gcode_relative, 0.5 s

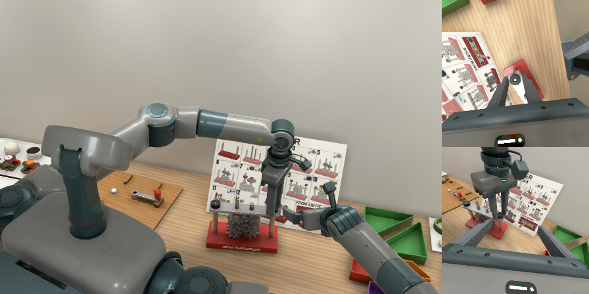R 608 -274 228, 65 53 -54, 63 -78 0, 128. L 652 -150 150, 0 0 -100, -100 -3 0, 38. Base. Camera -460 -565 1169, 73 39 -57, 49 -87 2

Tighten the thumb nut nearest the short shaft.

T2 G91 G1 X0.2 Y-0.2 Z-0.4 A0.4 B0.2 C0.4 S38.1
